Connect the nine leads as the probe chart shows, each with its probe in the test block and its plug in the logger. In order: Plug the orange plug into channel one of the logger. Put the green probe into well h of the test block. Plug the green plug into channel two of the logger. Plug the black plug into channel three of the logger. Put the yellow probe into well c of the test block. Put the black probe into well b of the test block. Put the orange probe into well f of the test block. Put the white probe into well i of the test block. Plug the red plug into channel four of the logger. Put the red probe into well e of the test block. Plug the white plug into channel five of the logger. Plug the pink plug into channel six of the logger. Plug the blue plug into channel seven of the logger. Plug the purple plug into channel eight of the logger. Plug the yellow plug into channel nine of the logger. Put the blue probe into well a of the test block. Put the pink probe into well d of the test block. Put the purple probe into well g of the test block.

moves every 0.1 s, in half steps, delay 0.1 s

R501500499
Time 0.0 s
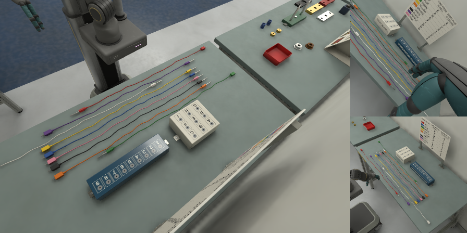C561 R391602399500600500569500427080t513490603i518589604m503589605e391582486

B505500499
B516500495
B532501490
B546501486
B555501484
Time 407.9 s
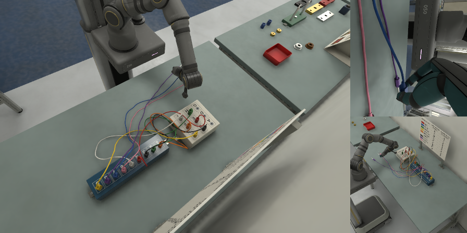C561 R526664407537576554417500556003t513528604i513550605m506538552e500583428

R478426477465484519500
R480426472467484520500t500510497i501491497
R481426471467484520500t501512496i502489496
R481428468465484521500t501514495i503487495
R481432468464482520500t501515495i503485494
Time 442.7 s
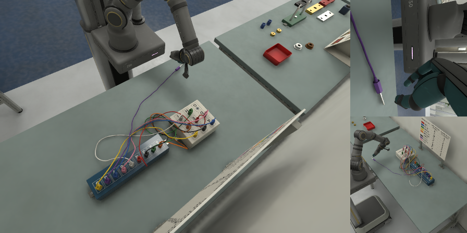C561 R521663425534579551416501554011t513523605i513557606m506537562e493573436

R487566509522518488500
R490562507
R494544503
hold
hold
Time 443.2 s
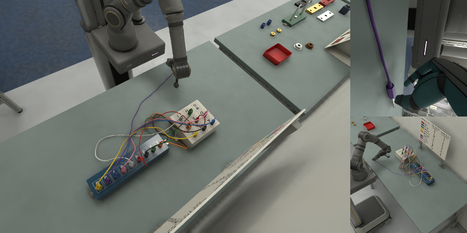C561 R520674427544571556421500562011t513523605i513557606m506537562e498579431

hold
hold
R506504500
R510510502
R511522500
R507526499
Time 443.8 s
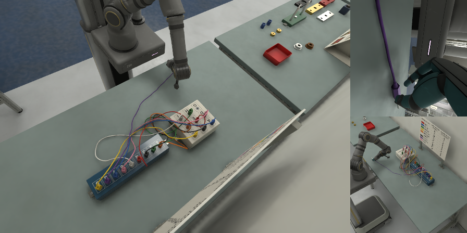C561 R521676428544571556421500562011t513523605i513557606m506537562e499581431

R501522499
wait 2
Ri500499500
hold
Rt502500500
R501504499500500500500t501503499i500498499
R502502496t502510498i502491498m500500499
R503502494t503517495i503484495m500500497
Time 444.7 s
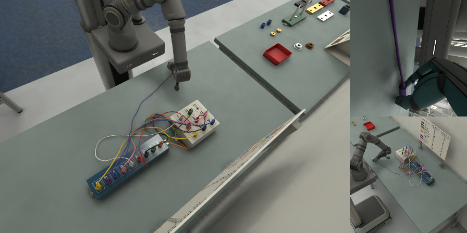C561 R521679428544570556422500562010t512523604i512556605m506537562e500583430

Rt503518494i504481494
Ri503484494m500500497
Rm500500497
hold
Ri502484494m500500497
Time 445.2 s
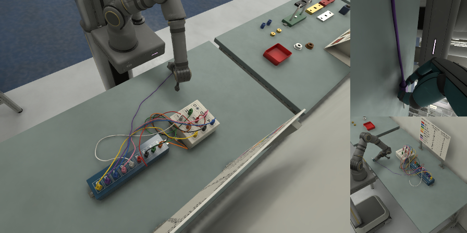C561 R522678427544570556422499562001t513531603i514552605m506537558e500583429

Ri502483494
hold
Rt501514495i503483494m500500498
R503500497
R506500497
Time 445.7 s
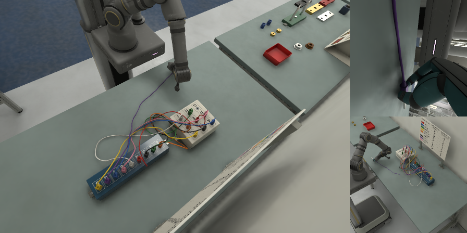C561 R522679427544570556422500562001t513530603i513551605m506537554e500583429

Rt502514495m500501499
hold
hold
R501494499
R501488499
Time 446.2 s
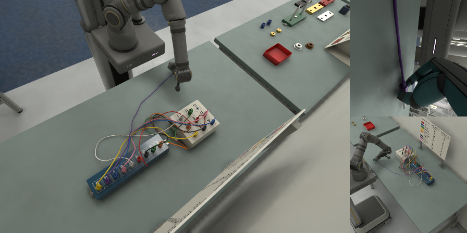C561 R522678427544571556422500562002t513530603i513550605m506538553e500583429

R500480500t501512496i502487495
R499476499t500507498i501493498m500500499
R499480499t500506498i501495498
hold
Ri501494498
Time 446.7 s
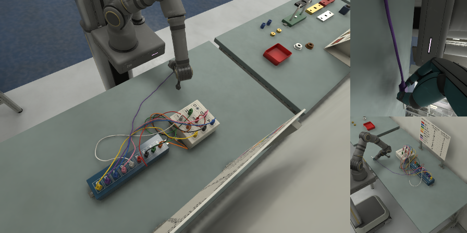C561 R523675427544571556422500562003t513529604i513551605m506538552e498581430

hold
hold
R497484497
R495468494
R491440487499498501500
R489424480494496503500
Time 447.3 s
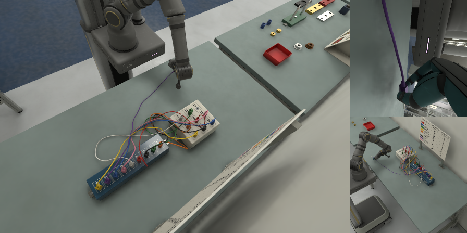C561 R522672426544571556422500562003t513529604i513551605m506538552e496578431

R488420476486490508500
R487428471477484513500t499508498i501491498
R486436467471478516500t500510497i502489497
R484442460470478517500t500512496i502488496
R486446458470478517500t501514495i503486495
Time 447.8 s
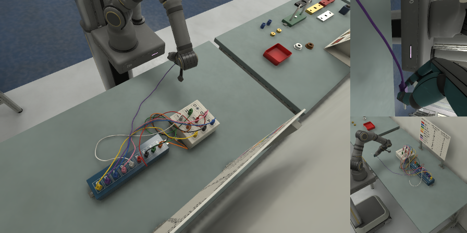C561 R520658421534580549416502554002t513529604i513550605m506538552e490570436

R489450459468478519500t501516494i502485494
R490454460468476519500t501517494i502484494
R492456459467476517500i502484493
R492456459467476517500
R490454457467478517500
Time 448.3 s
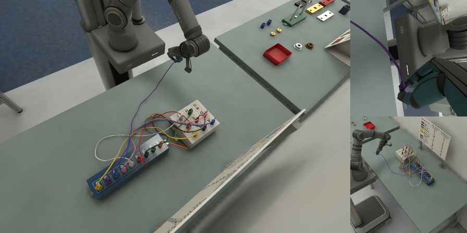C561 R517648412516593534408502540001t512530604i513550605m506538552e487567440

R492452456467478514500
R493452452466478510500t502515495i503487495
R495454450463478507500t502516494i503485494
R493454449463478504500t502517493i503484494
R493452446463478504500t502515495i501487495
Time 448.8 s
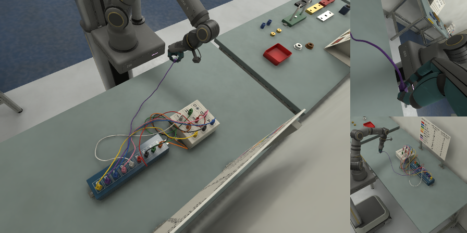C561 R515639402505599511403502525002t512529604i514550605m506538552e484565443

R495452445463478504500t502516494i501485494
R498452442462478506500t502514495i501486495e491494517
R501456442462478506500t503516494i503485494
R506462445463478507500t503517493i503484493
R510468447463478504500
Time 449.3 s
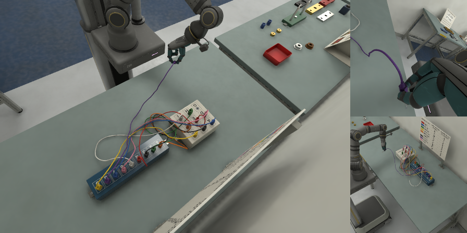C561 R514629390502599486400503509001t512530604i513550605m506538552e482564446

R515476448463478504500
R520484451463478504500t501514495i502487495
R526492451465476500500t502516494i503485494
R533498453465474497500i503484494
R537502449466474493500t502517493
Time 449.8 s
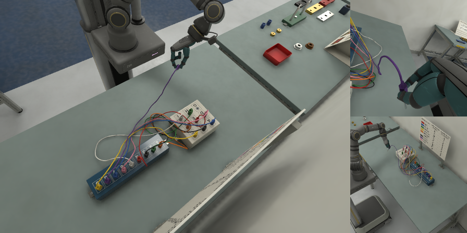C561 R518625379504592462400501492001t513530604i514550605m506538552e483564448

R539504448466474493500
R542506445466474493500
R543506446466472493500
R546506446466472493500
R550510448468472495500
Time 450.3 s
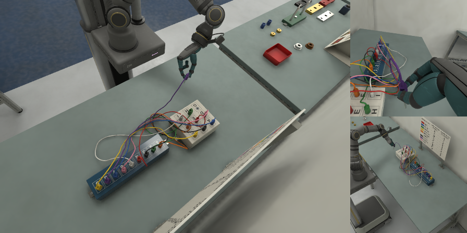C561 R527626368516581443404501474001t513530604i514550605m506538552e486566450

R557524455469472499500
R562542461470474503500
R559562472473478506500
R550574481477482505500
R533572488
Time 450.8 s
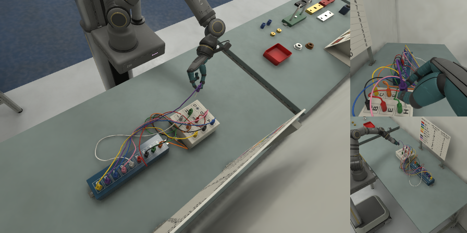C561 R539633360527568431410493458001t513530604i514550605m506538552e497575452

R516562493493494501500e538544511
R504540496
Rt502510497i501489496
R499506499t501506499i500493498
Rt501506498
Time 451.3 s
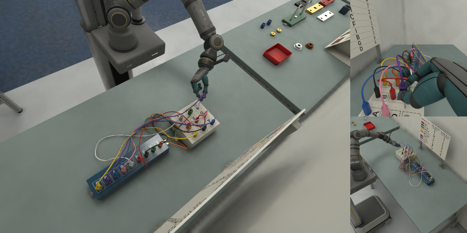C561 R543642359529565429411490455002t513530604i514550605m506538552e502581453

hold
Ri501493498
hold
R497506497501500499500
R496516498506500495500
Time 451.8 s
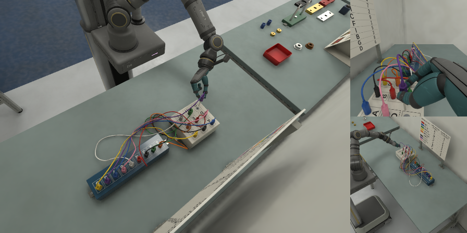C561 R543642359529565429411490455002t513529604i513550605m506538552e502581453

R494524500507500493500e504504504
R494528500507500493500
R497522500506500495500
R499514499
hold
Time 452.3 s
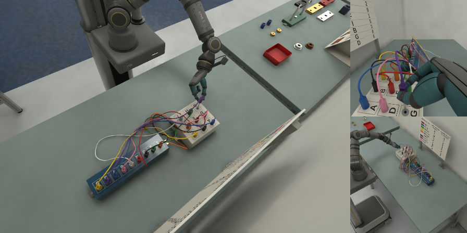C561 R542647359531566432411495454002t513529604i513550605m506538552e503582453

hold
R499500499
hold
Re503504506
R497500497
Re505510512
R496504496
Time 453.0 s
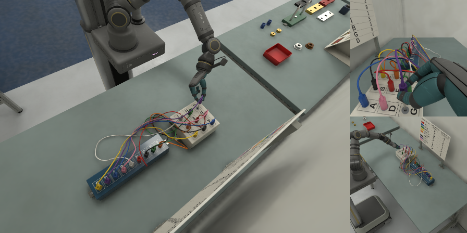C561 R542648359532567432411496454002t513529604i513550605m506538552e503582454

R497506497
R499512499e510516510
R499514499
R499512499
hold
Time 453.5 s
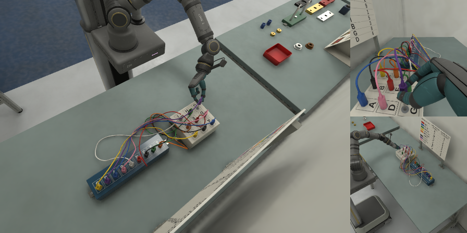C561 R542650359532567432411496454002t513529604i513550605m506538552e505585456

hold
hold
R500504497t500508498i502491497e505508506
R502508496t500510497i502489496
R500512497e510518510
R499516499t500511496
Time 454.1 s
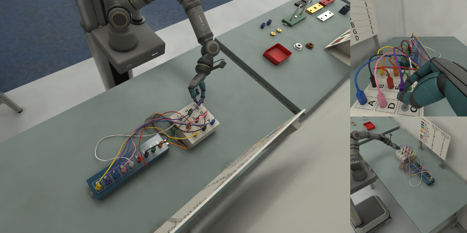C561 R542651358531567432411496455002t513529604i514550605m506538552e506587457

R499518499e511522512
R499520499
R500522497t501512496i502488496e512524510
R500520497t500511496i501489496
Rt500512496i502488496
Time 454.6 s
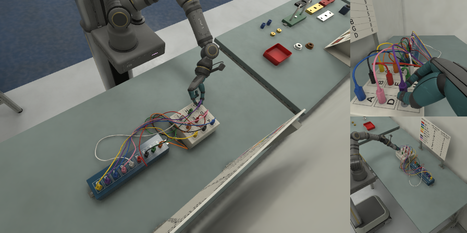C561 R542655358531566432411496455002t514530604i514550605m506538552e508591459

Rt500515495i503485495
Rt500517493i503483493
Rt500520492i502480491
R499504496t501522490i503478489
Rt501524489i503476488
